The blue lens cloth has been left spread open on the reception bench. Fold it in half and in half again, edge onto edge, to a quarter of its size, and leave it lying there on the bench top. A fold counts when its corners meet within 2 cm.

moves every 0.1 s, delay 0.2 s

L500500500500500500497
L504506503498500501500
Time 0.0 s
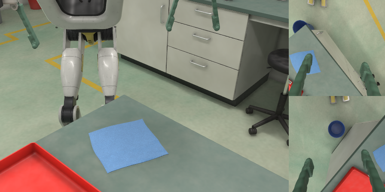C532 R406591457500600500600500503124e342503487 L537581468500600500600500503124e570487532

L511516507494501502491
L520528511490502503500e535522532
L524537514487503505494e539524544
L522540515485504506500e538528549
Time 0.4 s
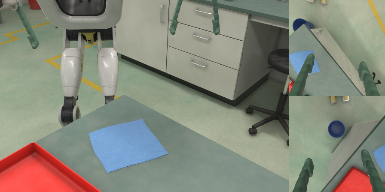C532 R406591457500600500600500503124e342503487 L540586470498600494600502502115e575489535

L517538513483504506500e535532551
L512534510484503505494e530536547
L507526507487502504500e523536538
L506521505489502504500e519542533
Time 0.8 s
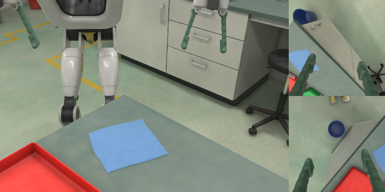C532 R406591457500600500600500503124e342503487 L549603476489596473599510496107e590501555

L504519503490502503494e517545531
L502516502492502503500e510530524
L501512502493502502500e504511519
L500510501493502502500e501499516
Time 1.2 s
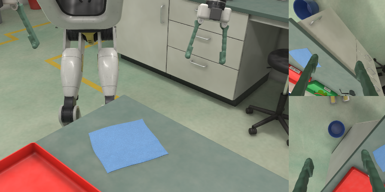C532 R407591457500600500600500503124e342503487 L551612478483589458598515490097e599519570

L500511501493502502500e499496512
L501512501492502503494
L501512501490502504500
L500512501488503505491
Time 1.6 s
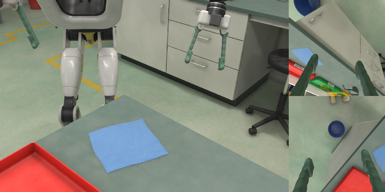C532 R406591457500600500600500503124e342503487 L551617478478584450598516486095e600521577

L496511500491507502500
L490510497497511498489
L480509494501513495500
L473507491503513494500
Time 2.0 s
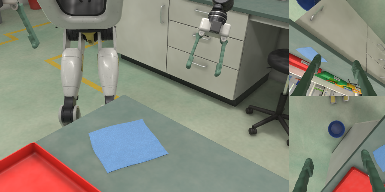C532 R406591458500600500600500503124e342503487 L550621478471576441595518475080e600519581

L470505491504512495490
L472504491503510495500
L473503491503508496500e495569475
L473503491503508496491
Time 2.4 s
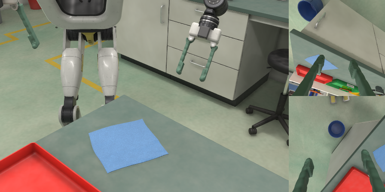C532 R406591457500600500600500503124e342503487 L538624475466580450590512459063e602537575

L469504488503510495500
L465506487504511494500
L464505485504511494494
L468506486504510494500
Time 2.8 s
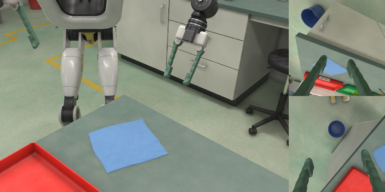C532 R406591457500600500600500503124e342503487 L526626470465584458584508447054e598564563

L472506488504510493500e476510450
L475506488504509493496e481493454
L477506487505508493500e482482455
L478507486505508492500e481478456
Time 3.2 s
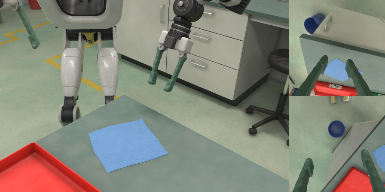C532 R406591457500600500600500503124e342503487 L514628465467588467577505436048e588576540

L478508485505508492496e478477456
L475511482505510491500e469476452
L471512478506511489496e459472447
L469513475507512488500e449472446
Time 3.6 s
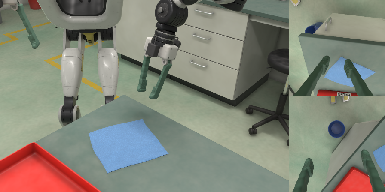C532 R406591457500600500600500503124e342503487 L503632458474594479567502426040e579567521

L470515473507512488495e442473450
L471515473507512489500e438471456
L473514473506512489500e435470463
L479512476504509491500e441476472
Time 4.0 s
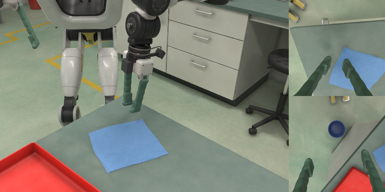C532 R406591457500600500600500503124e342503487 L490638447488599492553500415031e558556499

L485509481503507493500e450483481
L492505490501504496500e472491491
hold
L501501500
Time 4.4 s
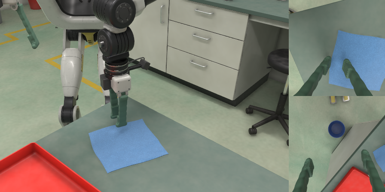C532 R406591457500600500600500503124e342503487 L482643438500600501541501409031e533546486

hold
L500501500
L499503500
L499505500
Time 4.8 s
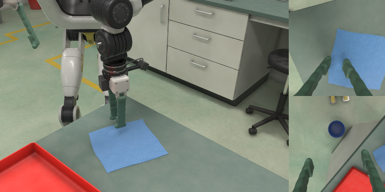C532 R406591457500600500600500503124e342503487 L482643437500600500541500409031e530545485

L500506499
L500505499e496499498
L500505499e498497499
L500505499e497499498
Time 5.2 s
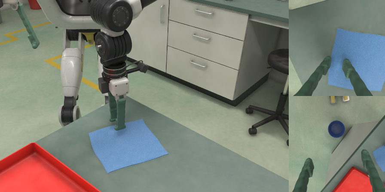C532 R407591457500600500600500503124e342503487 L482645437500600500541500409031e530546485

L500506501e498501499
L500505500e500500500
L500507501e499501499
L500506500e498501499
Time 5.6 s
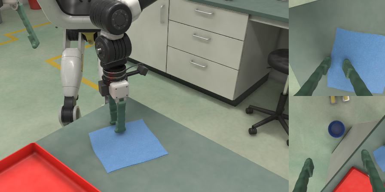C532 R406591457500600500600500503124e342503487 L482647437500600500541500409031e529545485

R500500500 L500500500500500500497
hold
hold
L500500500500500500496
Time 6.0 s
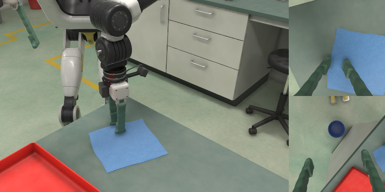C532 R406591458500600500600500503124e342503487 L482648437500600500541500409031e529545485

L500500500
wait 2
L500501500
L500503500500500500495
Le498497499
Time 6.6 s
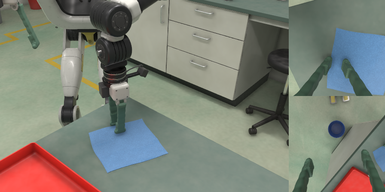C532 R406591457500600500600500503124e342503487 L482648437500600500541500409027e529545485

L500503501500500500493
L499503502e499496499
L499503502501500500494e498494500
L499503502501500500500e498496500
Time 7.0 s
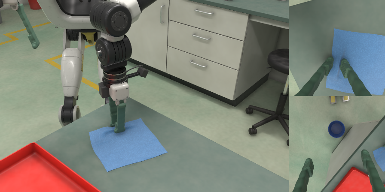C532 R406591458500600500600500503124e342503487 L482649437500600499541499409015e529544485

L500502502500500500495
hold
L499502501
L499502501
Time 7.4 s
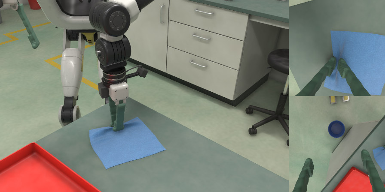C532 R406591457500600500600500503124e342504487 L481649438500600500541500409002e528542485

L499502502
L500498501
L501494499
L502490496
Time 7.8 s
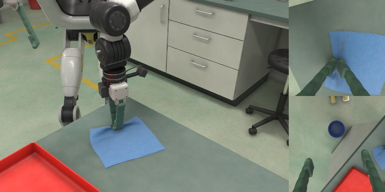C532 R406591457500600500600500503124e342504487 L481649438500600499541500409002e528542485

L502489494e496488499
L501493496
L500497498
hold
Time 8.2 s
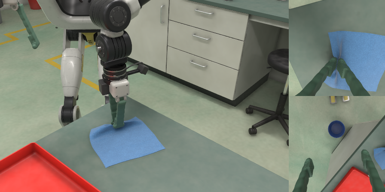C532 R407591457500600500600500503124e342503487 L482646437500600500541500409002e528539485

hold
hold
hold
hold
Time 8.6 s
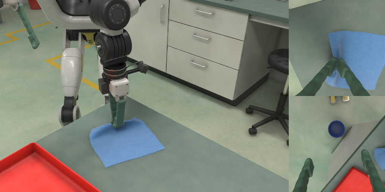C532 R406591457500600500600500503124e342504487 L482645436500600500541500409002e528538485

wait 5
L504497493
L508493485
L510493479
L511495476
L512497474500499500500
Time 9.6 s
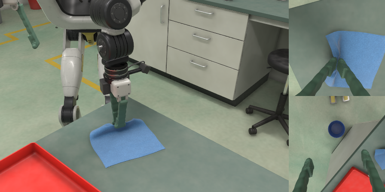C532 R406591457500600500600500503124e342503487 L484643433500600500541500409002e527538485

L513498474
L512500474
L512501474
L511502477500500499500
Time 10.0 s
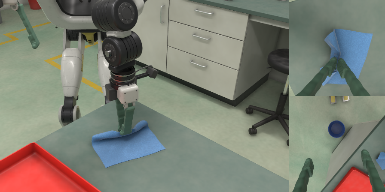C532 R406591457500600500600500503124e342503487 L489642423499600501542501409002e520539483

L509502480500500499528
L504501487499500499500e477509501
L501499493498500499540
L502498498499500499540
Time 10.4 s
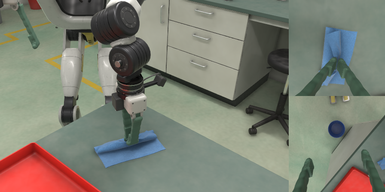C532 R407591457500600500600500503124e342503487 L493642414499600501542502409002e504545482

L501496498500500500538
L500491498
L500487498500501500503
L500492499500508500500
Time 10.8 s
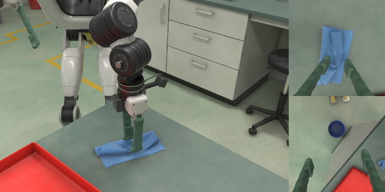C532 R407591458500600500600500503124e342503487 L494641411500600501541501409045e502545482

L500499500500515500485
L499503499500518500500
L498503498500518500490
L498504499500518500500
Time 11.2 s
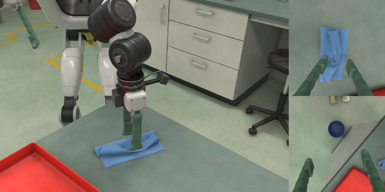C532 R406591458500600500600500503124e342504487 L494638411500600500531501405043e502542482

L499503499499519500500
L500501499499525500500
L500500499500531500500
L500500500500534500500e501497499
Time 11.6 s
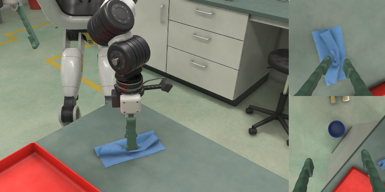C532 R406591457500600500600500503124e342504487 L493640410500600500504500400033e502541482

L499501500500535501500
L500500500500535501500e502500500
L500500500500536500500e498502500
L500500500500535500500e499501501
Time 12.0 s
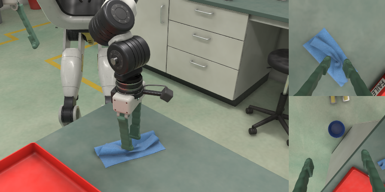C532 R406591457500600500600500503124e342504487 L493640410500600500456500410033e504539482

L500501500500534500500e499501500
L500504499500526500500
L500509500500516500500
L500507500500507500500
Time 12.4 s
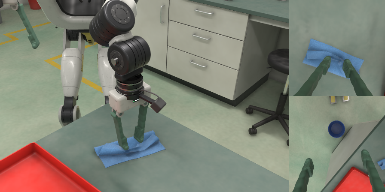C532 R406591457500600500600500503124e342503487 L493640410500600501417500444033e503540482

hold
L500500500
hold
L500500501499499500490
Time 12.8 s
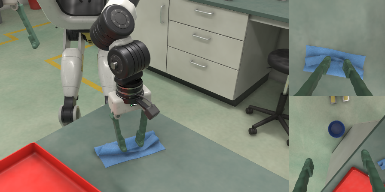C532 R406591457500600500600500503124e342504487 L493642410500600501410500457033e502541482

L499499505498492500500
L499497510496485499481
L498495512495483499500e536488503
L498494513495482499483
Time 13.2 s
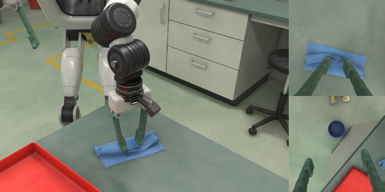C532 R406591457500600500600500503124e342504487 L493642412500600499413500450029e506539482

L498495513495482500500
L498496512496481500500
L499498507497475501500
L499500503499469503500
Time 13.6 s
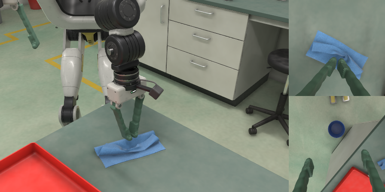C532 R406591457500600500600500503124e342504487 L492640417503600491430495429004e521535484

L499500500499467504500
L500501500499467503500
L501500500499467503500
L500500500499466504500e501504500
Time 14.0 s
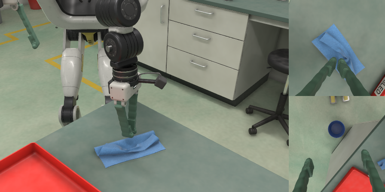C532 R406591457500600500600500503124e342504487 L491640418504599489468491406004e525537484

L500500500499466504500e499500499
L499501500499468503500
L500509501499476502500
L500516500500485502500
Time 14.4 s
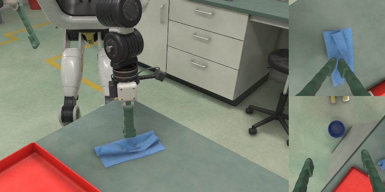C532 R407591457500600500600500503124e342504487 L492640418504599489512489401004e525539484

L501513500500492501500
hold
hold
hold
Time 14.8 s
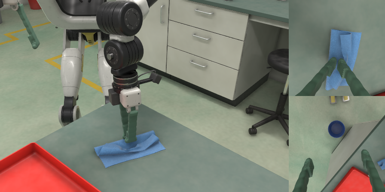C532 R407591457500600500600500503124e342504487 L492644418504599490538489408004e524543484

L500501500
L500504499
L500506500501501500500
L499506500
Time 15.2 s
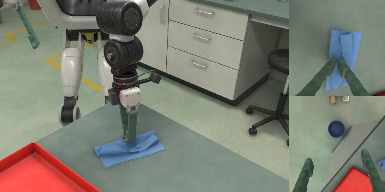C532 R406591457500600500600500503124e342504487 L492644418504599490538489408004e525543484

L499505500
L500505500
L500506500
L500506500
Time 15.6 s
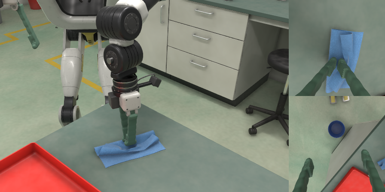C532 R406591457500600500600500503124e342504487 L491647418504599491537490408004e523545484

L500506500
L500506500
L500500500
hold
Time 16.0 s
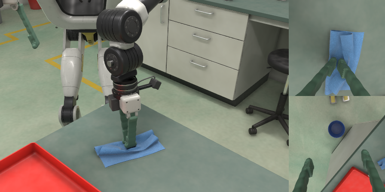C532 R406591457500600500600500503124e342504487 L491649418504599490537490408004e523546484

hold
hold
hold
hold
